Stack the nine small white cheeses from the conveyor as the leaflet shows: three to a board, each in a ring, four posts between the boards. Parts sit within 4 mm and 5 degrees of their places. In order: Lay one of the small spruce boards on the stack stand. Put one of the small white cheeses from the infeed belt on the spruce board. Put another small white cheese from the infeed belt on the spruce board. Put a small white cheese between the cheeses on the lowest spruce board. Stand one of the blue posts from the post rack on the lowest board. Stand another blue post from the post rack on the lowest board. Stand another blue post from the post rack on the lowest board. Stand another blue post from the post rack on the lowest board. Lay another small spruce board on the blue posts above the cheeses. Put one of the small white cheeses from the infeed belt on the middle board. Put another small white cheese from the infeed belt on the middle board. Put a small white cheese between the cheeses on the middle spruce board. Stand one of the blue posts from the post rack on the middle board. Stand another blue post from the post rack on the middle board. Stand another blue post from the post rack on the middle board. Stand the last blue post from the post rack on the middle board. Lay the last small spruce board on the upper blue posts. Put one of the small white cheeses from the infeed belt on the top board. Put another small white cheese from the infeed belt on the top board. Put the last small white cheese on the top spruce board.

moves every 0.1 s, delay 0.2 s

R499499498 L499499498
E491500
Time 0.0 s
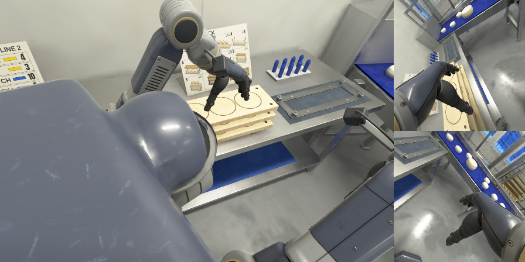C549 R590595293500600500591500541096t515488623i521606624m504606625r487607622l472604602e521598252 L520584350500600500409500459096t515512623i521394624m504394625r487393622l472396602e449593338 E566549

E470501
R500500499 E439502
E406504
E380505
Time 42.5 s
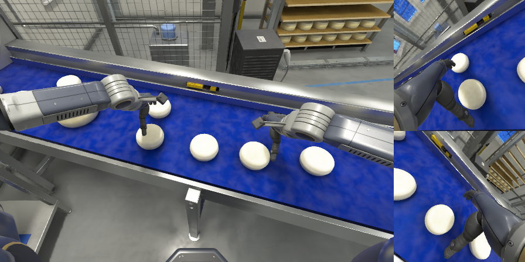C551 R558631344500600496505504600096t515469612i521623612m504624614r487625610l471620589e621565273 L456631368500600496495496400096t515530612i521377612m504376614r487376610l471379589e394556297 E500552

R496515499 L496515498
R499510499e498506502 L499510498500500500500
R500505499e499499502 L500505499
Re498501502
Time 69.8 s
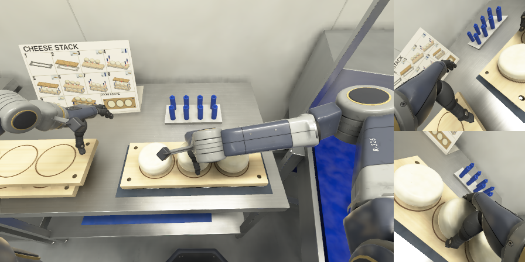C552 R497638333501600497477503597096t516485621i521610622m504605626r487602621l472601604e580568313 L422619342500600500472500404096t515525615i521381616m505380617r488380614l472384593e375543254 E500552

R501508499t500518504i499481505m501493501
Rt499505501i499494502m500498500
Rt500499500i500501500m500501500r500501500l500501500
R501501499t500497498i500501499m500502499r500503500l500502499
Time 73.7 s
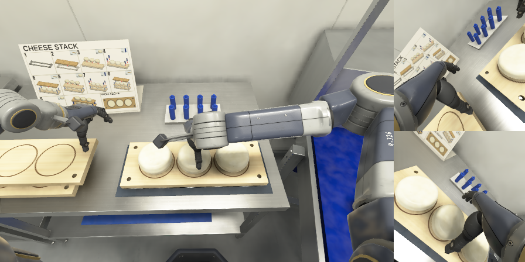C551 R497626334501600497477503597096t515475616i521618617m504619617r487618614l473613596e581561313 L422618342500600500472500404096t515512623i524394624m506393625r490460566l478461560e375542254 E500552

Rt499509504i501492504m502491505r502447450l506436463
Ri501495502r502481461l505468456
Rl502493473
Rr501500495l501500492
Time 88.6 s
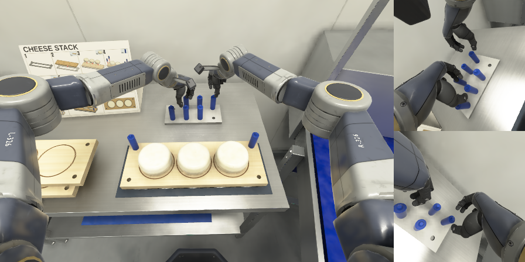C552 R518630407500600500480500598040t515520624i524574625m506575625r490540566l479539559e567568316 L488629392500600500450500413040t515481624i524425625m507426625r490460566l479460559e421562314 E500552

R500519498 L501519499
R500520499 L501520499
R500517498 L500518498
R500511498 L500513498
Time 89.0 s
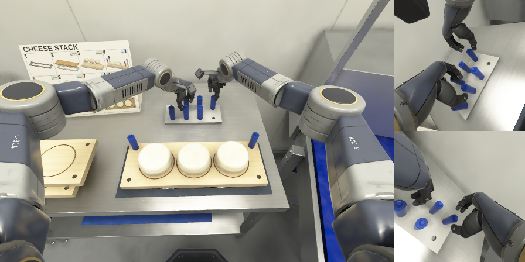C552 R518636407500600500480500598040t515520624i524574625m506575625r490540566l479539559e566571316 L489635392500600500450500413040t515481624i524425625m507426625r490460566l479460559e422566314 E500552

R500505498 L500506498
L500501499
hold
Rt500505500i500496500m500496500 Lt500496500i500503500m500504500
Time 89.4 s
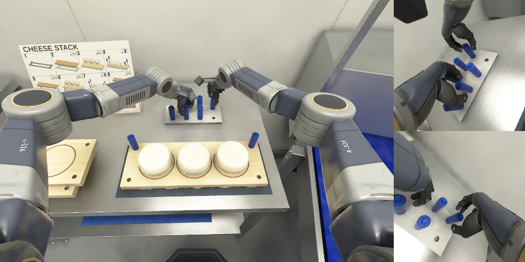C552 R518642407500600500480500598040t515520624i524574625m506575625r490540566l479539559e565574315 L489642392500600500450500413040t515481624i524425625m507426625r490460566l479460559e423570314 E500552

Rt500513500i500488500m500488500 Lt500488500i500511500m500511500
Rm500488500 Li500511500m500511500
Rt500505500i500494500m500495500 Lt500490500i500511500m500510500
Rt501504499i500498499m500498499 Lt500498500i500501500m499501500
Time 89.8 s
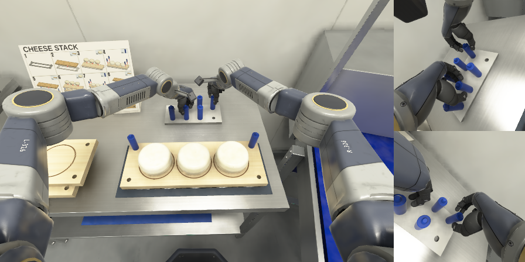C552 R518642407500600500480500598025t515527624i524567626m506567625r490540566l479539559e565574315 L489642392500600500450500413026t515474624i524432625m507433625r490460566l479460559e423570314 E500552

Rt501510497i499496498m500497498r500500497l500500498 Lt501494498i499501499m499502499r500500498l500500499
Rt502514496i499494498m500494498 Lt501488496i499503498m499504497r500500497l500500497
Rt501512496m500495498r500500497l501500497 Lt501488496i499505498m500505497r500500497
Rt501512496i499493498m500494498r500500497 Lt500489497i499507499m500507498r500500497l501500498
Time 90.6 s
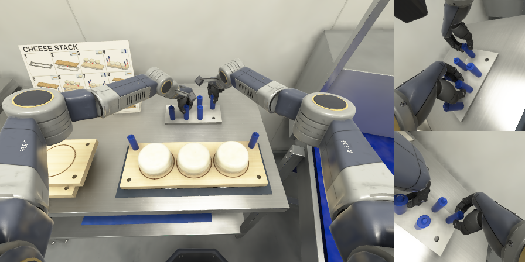C552 R518642407500600500480500598017t515532624i524564625m506563625r490540561l479540555e565574315 L489642392500600500450500413017t515469624i523437625m506438625r490460561l479460555e423570314 E500552

R501482498 L500482499
R501479498r500501498l500501498 L500479498r500499498l500499498
R500482499 L500482498
R500487498r500501498 L500488499
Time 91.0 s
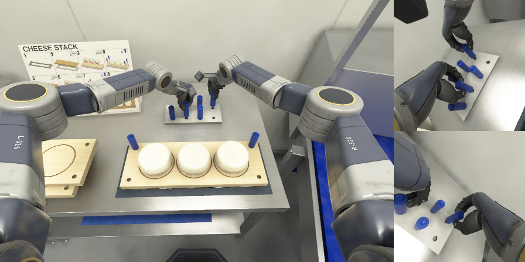C552 R518636407500600500480500598017t515532624i524564625m506563625r490541558l479540553e566571316 L489636392500600500450500413017t515469624i523437625m506438625r490459558l479460553e422566314 E500552

R500493498 L500493499r499499499l500499499
Rt501511497r499501499l500501499
hold
R500499498 Lr500498499
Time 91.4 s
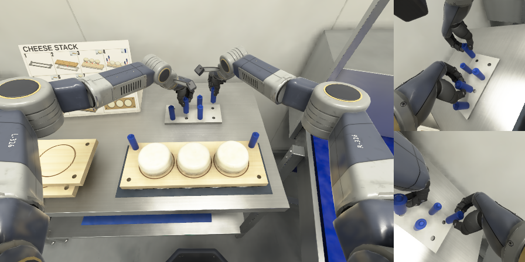C552 R519631407500600500480500598017t515532624i524564625m506563625r490542556l478541551e567568316 L489631392500600500450500413017t515469624i523437625m506438625r490459557l478458551e421563314 E500552

R500497498 L500497498
R500488497 L500488497
R502477494 L498477495
R505466485e518481497 L492468486e487479494
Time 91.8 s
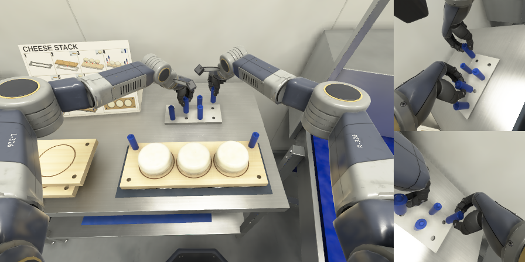C552 R518630407500600500480500598017t515532624i524564625m506563625r490542556l478542551e567568316 L489630391500600500450500413017t515469624i523437625m506438625r490457556l478458551e421563314 E500552

R509462475500499500500e529477492 L487462476500502500500e477473489
R512468467500493500500 L481468466500507500500
R514478462500486500500 L477478460500512500500
R516487458500483500500 L475487457500514500500
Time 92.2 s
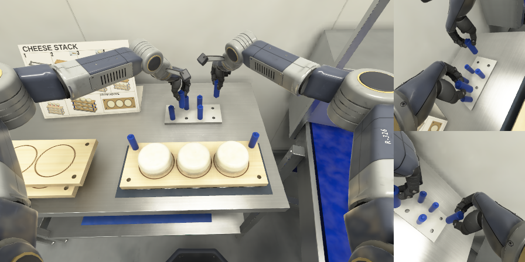C552 R521616400500600500478500597017t515532624i524564625m506563625r490542556l478542551e576560314 L484616384500600500448501415017t515469624i523437625m506438625r490457556l478458551e414554311 E500552

R517492454499483501500e542499476 L474493456500514500500e463500470
R518496451499484501500e539500472 L474497454500513500500
R519498450500485501500e537505470 L474499454500512500500t500488496
R518499449500485501500e535507467 L474500454499512500500
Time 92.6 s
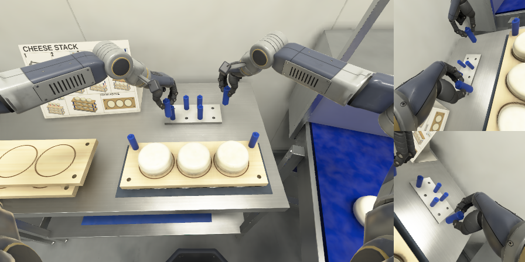C552 R527611384500600501457499590017t515532624i524564625m506563625r490542556l478542551e596558304 L474611368500600501433501425017t515469624i523437625m506438625r490457556l478458551e396552298 E500552

R518499450500485501500e530509466 L473500454499512500500
R519500451499485500500e528509464 L473500454500511499500
R519500451499485500500e526510461 L473501454500512499500
R518500450500485501500e521512461 L473503455499513500500
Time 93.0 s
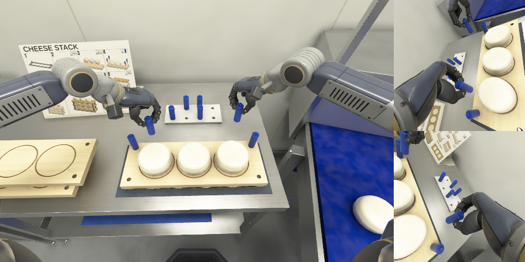C552 R536611359499600501436498577017t515532624i524564625m506563625r490542556l478542551e612560289 L461611346500600502420501440017t514469624i523437625m506438625r490457556l478458551e382554282 E500552

R518501451500484501500e519514458 L475506456500514500500
R518504453500483501500e514516460 L477511460500512500500
R516506456500483501500e510517462 L480516466499509500500
R514511461499486500500e507516466 L485523474499506500500
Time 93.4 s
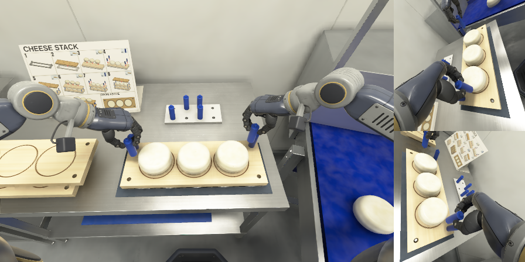C551 R545612338498600502420497560017t515532624i524564625m506563625r490542556l478542551e622565271 L449613327501600503410502457017t514469624i523437625m506438625r490457556l478458551e374561261 E500552

R512515468499490500500e504514470 L490526483
R509521475e502515473 L495523491
R507526482e500515478 L499516497
R504523490e498512489 L500508499
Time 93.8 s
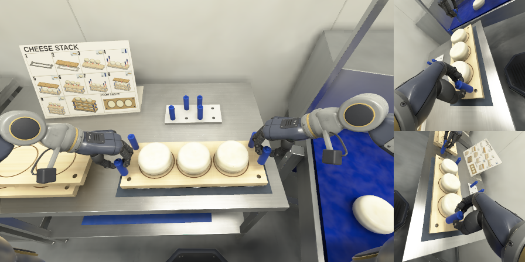C551 R551618322497600501410497544017t515532624i524564625m506563625r490542556l478542551e625572255 L443624317501600502407502463017t514469624i523437625m506438625r490457556l478458551e372568247 E500552

R501515497e499508496
R501507499e499503500
R500502499
hold
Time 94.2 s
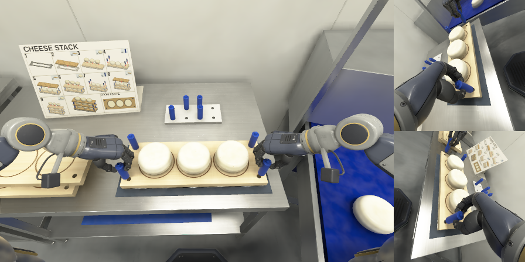C551 R552626319497600501410497544017t515532624i524564625m506563625r490542556l478542551e625577248 L443627317501600502407501463017t514469624i523437625m506438625r490457556l478458551e373570247 E500552

hold
R500505500 L501505500
R499511500 L502510500
R499511500 L502510500
R500509500 L501508499
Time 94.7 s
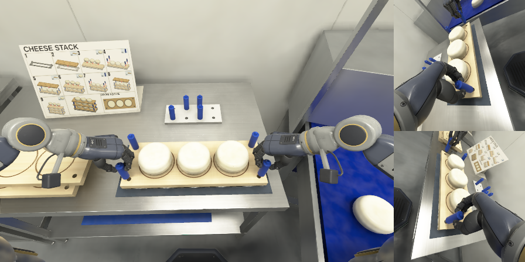C551 R552627319497600501410497544017t515532624i524564625m506563625r490542556l478542551e625578248 L443628317501600502407501463017t514469624i523437625m506438625r490457556l478458551e373570247 E500552

R500507499 L500507499
R500507499 L500507499
L500504499
hold
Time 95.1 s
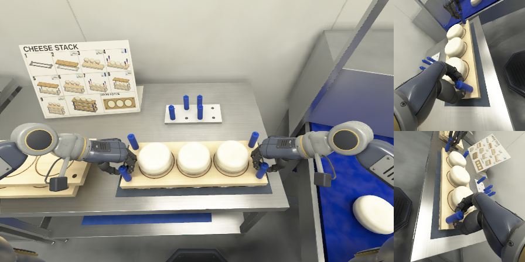C551 R551632319497600501410497544017t515532624i524564625m506563625r490542556l478542551e624580248 L444632317501600502407501463017t514469624i523437625m506438625r490457556l478458551e373573247 E500552

hold
hold
R500500499
hold
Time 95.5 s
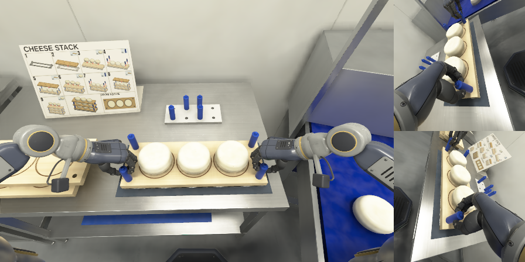C551 R552633319497600501410497544017t515532624i524564625m506563625r490542556l478542551e624581248 L444633317501600502407502463017t514469624i523437625m506438625r490457556l478458551e373573247 E500552

R500501499
hold
hold
Rt500509498i499495499m500496498r500501500 Lt501491498i500504500m500505498
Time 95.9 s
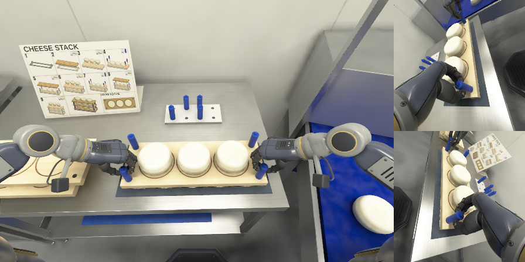C551 R552633319497600501410497544017t515532624i524564625m506563625r490542556l478542551e624581248 L444633317501600502407501463017t514469624i523437625m506438625r490457556l478458551e373573247 E500552

Rt500503500i500498500m500498500r500501500 Lt500497499i500501500m500502499
Rt500499500i500501500m500501500r500499500 Lt500501500i500499500m500499500
Rt500498500i500502500m500502500r500499500 Lt500502500i500498499m500498500
Rt500497500i500504500m500504500 Lt500503500i500496500m500496500
Rt500496500i500505500m500505500 L500500499t500504500i500495500m500495500
Rt500495500m500505500r500500503l500499504 Lt500505500m500494500r500502504l501502502
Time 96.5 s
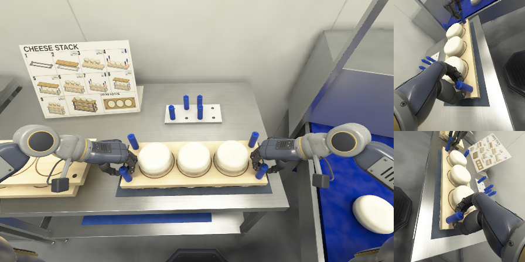C551 R552633319497600501410497544020t515529624i524565625m506564625r490542556l478542551e624581248 L444633317501600502407501463020t514471624i524436625m506437625r490457556l478458551e373573247 E500552

Rr500499504l500499503 Li500497500r500501503l500501503
Ri500501500r500499507l501498506 Lt501502500r500502507l501502506
Rt501498500l501499503 Lr500500504l500501503
R500498500i500501500m500501500r500499505l500500503 L500498499r500501502
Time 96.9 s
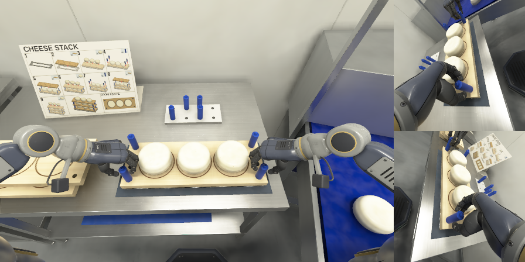C551 R552633319497600501410497544030t514525624i524570625m506570625r490542559l478541554e624581248 L444633317501600502407501463031t514476624i524431625m506430625r490458558l478459553e373573247 E500552

R500489500r500500502l500500502 L500492499r500500502l500500502
R500481499r500500502l501499502e503490502 L500485499
R500480498l501500501e504488501 L500480499r500500502
R500484498l500500501e502491502 L500479499r500500502l500500502
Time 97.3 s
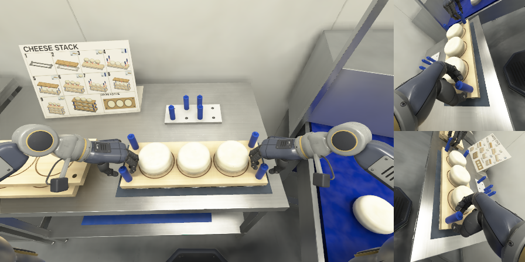C551 R552631319497600501410497544033t515523624i524570625m506571625r490540565l478540558e624580248 L444632317501600502407501463032t515477624i524430625m506430625r490459562l478460556e373573247 E500552

R500491499l500500501e501495502 L500482499
L500488499r500501501
L500494499r500501501
hold
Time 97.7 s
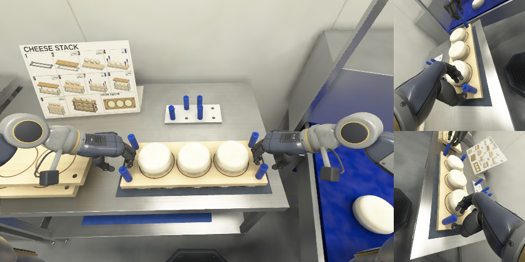C551 R552625319497600501410497544033t515523624i524571625m506571625r490540566l478539559e625576249 L444623317501600502407502463032t515477624i524430625m506430625r490459565l478461559e373569247 E500552

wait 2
Lt500503501i500496501m500499500
Lt500516502i500480500m500489501r500500506l501501501
Lt500536498i499465496m500471498r498492526l501501516
Lt500549486i498453485m499454490r495456547l497480540
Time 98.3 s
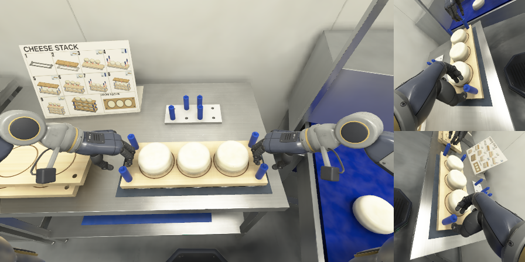C551 R552625319497600501410497544033t515523624i524571625m506571625r490540566l479539560e625576249 L444622317501600502407501463033t515477624i524429625m506429625r490460566l478460560e372568247 E500552

Lt498541483i497460482m498458486r495418534l492437538
Lt497525484m498469485r499422510l489417507
Lt500510491r501452491l491437485
Lt502504496r502482491l498472480
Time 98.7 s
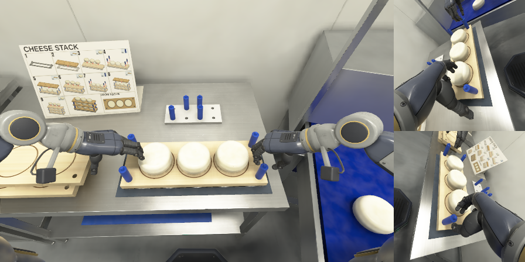C551 R552625319497600501410497544033t515523624i524571625m506571625r490540566l479539560e625576249 L444622317501600502407501463096t515520619i522386617m506392620r488437608l477453591e372568247 E500552

Ll501492491
Rt500498501i500503501m500501501
Rt499485502i500519500m500510501r500500503l500500501
Rt499464498i499535496m500530498r498509529l501499514
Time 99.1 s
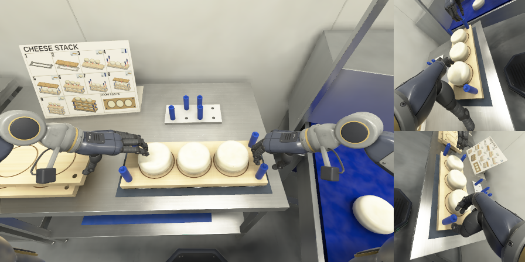C551 R552625319497600501410497544033t515523624i524571625m506571625r490540566l479539560e625576249 L444622317501600502407501463096t515536607i521371607m504370608r488370605l469377586e372568247 E500552

Rt500451487i498547486m498546490r496544548l497520540
Rt500458481i497540482m498542486r496581535l492562539
Rt500475484m498530485r498573512l489583508
Rt500490491r502547491l491563485
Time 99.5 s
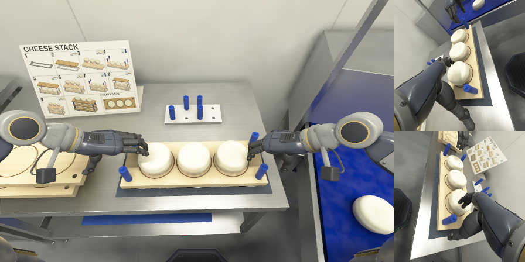C551 R552625319497600501410497544096t515489623i523606621m506600623r488550597l479539578e625576249 L444622317501600502407501463096t515536606i521371607m504370608r488369605l469375583e372568247 E500552

Rr502518491l498529480
Rr501509495
Rl502503496 B500503500
Rt500500499 B499511500
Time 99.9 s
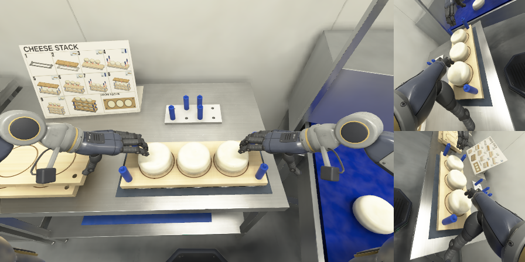C551 R552625319497600501410497544096t515464607i521629607m504630609r487627607l467622587e625576249 L444622317501600502407501463096t515536606i521371607m504370608r488369605l469375583e372568247 E500552

R499499499 B499523501
B499534502
B498544502
B497552502
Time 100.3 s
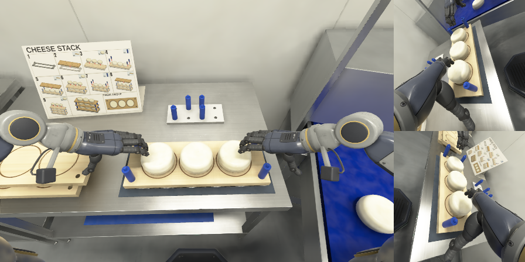C551 R551625319497600501410497544096t515464606i521629607m504630608r487631605l469625583e623576249 L443622317500600502407501463096t515536606i521371607m504370608r488369604l469375583e370568247 E500552

B497557503
B497560503
B497560502
B497558502
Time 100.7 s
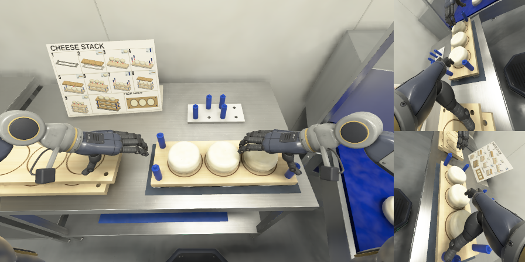C551 R551625319497600501410497544096t515464606i521629607m504630608r487631605l469625583e625576249 L443622317501600502407501463096t515536606i521371607m504370608r488369604l469375583e372568247 E500552

B498553503
B498546503
B498538502
B499527501
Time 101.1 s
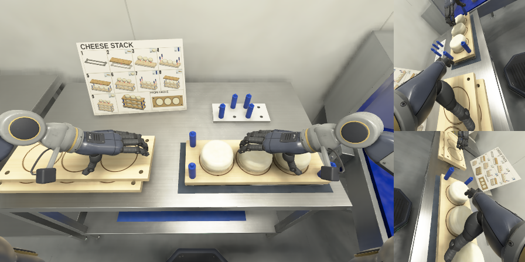C551 R552625319498600501410498544096t515464606i521629607m504630608r487631605l469625583e626576249 L444622317501600502407502463096t515536606i521371607m504370608r488369604l469375583e373568247 E500552

B500515500
hold
hold
hold
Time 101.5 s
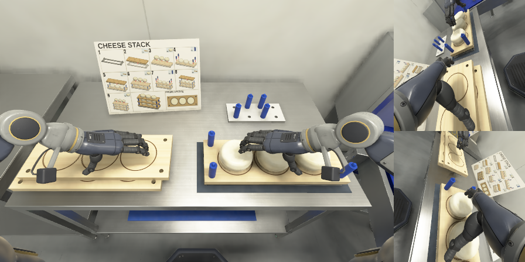C551 R553625319498600501410498544096t515464606i521629607m504630608r487631605l469625583e627576249 L445622317501600502407502463096t515536606i521371607m504370608r488369604l469375583e374568248 E500552

hold
hold
hold
hold
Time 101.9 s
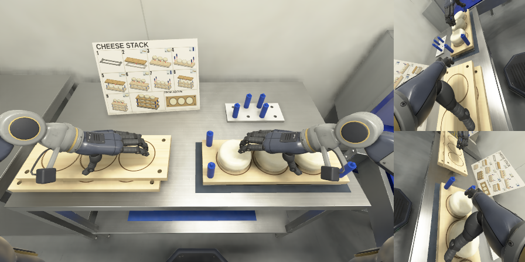C551 R551625319497600501410497544096t515464606i521629607m504630608r487631605l469625583e624576249 L443622317501600502407501463096t515536606i521371607m504370608r488369604l469375583e372568247 E500552

hold
R494491501r500499500l500500501 L497499500499496500500t500498502i500502502m500503502r500503502l501502503
R486484502500501500500t500503504i500496504m500496504r500495504l501497504 L492499501498492500500t500491508i500511509m500511509r500511509l503509510
R480485503499505500500t500511510i500488510m500488510r500487510l503490511 L487499503498488499500t500488510i500512510m500512510r500512510l503510511
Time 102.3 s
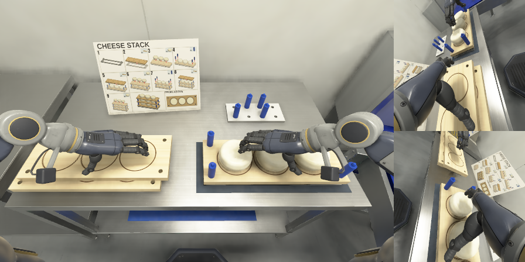C551 R552625319497600501410497544096t515464606i521629607m504630608r487631605l469625583e625576249 L444622317501600502407501463096t515536606i521371607m504370608r488369604l469375583e373568247 E500552

R478490504498509501500t500511509i500487510m500488510 L484499504497485499500t500489508i500513509m500512509r500511509l502511510
R482494504497513501500t500510507i500486510m500488509r500488509l501491509 L482499504496484499500t500492504i500513508m500512508r500512508l500511509
R487497503497517501500t500506504i500487508m500488508r500488508l500489508e499487514 L483499504497483499500t500495502i500512507m500512507r500512507l500510507e500490490
R489498503497518501500t500504502i500492505m500489506r500489506l500490508 L483499505497483500500t500497502i500504503m500505503r500506503l500505504
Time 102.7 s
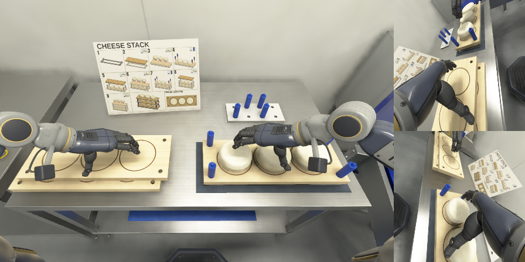C551 R544619321497600499414498551096t515472614i521620616m504620617r487620613l472617592e625573257 L439622319502600498415501447096t515525616i521383617m504382618r488381614l472386595e372567243 E500552

R488498502496517501500t500504502i500493503m500494503r500494503l500495503 L483498504496483500500t500497502i500504502m500504502r500504502l500503502
R487498502496517501500t500505502m500497501r500497501l500497502 L482499504496483499500t500494504
R486498502496518501500t500507505i500498501 L482499505497483499500t500496502i500501500m500501500
R486498503496518501500t500500499i500498501m500498501 L482499505497483499500t500493501i500506502m500504501
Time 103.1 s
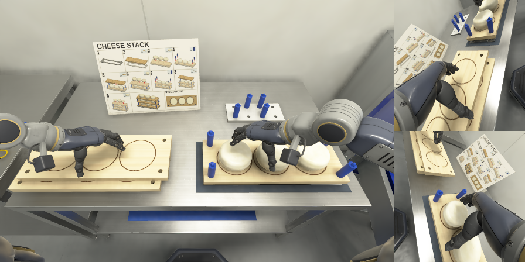C551 R538618323495600494430501571096t515480619i521608623m504608625r487608621l472606601e624568264 L431621321504600493432498427096t515519619i521392623m504392624r488391620l472394601e372563239 E500552

R486499503496518501500t500510502i500492502m500495501 L483499504496483499500t500499500i501500500m500501500e500488498
R485499503496518501500t500501501i501500500m500499500 L483499504496483500500t500496501e500487499
R484499504496517501500t500506502i500499500m500499500 L482498504497483500500t500499502e501488500
R483499504497517501500t500514503i500495501m500497500 L482498504497483499500t500499501i500499500m500499500e501489499
